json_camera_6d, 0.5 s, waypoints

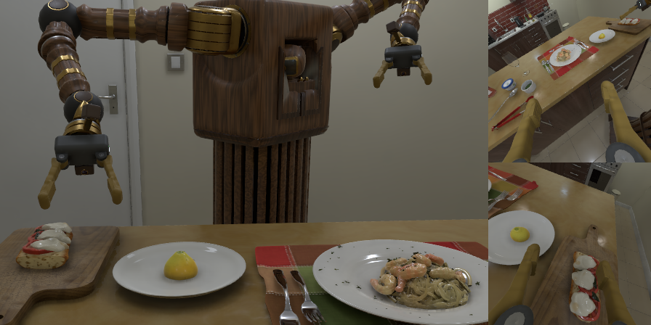R -261 54 823, 19 73 -66, -97 5 -22, 95. L 374 -197 1217, -25 65 -72, -94 2 34, 100. Camera 339, 0 -98 -21
{"right": {"position": [-0.261, 0.054, 0.823], "rotation": [0.123, -0.686, -0.717, -0.975, 0.052, -0.217], "gripper": 0.095}, "left": {"position": [0.374, -0.197, 1.217], "rotation": [-0.231, -0.757, -0.610, -0.941, 0.016, 0.337], "gripper": 0.100}}

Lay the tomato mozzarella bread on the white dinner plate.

{"right": {"position": [-0.322, 0.061, 0.844], "rotation": [0.130, -0.665, -0.735, -0.975, 0.049, -0.217], "gripper": 0.095}, "left": {"position": [0.374, -0.197, 1.217], "rotation": [-0.233, -0.758, -0.610, -0.941, 0.018, 0.338], "gripper": 0.100}}
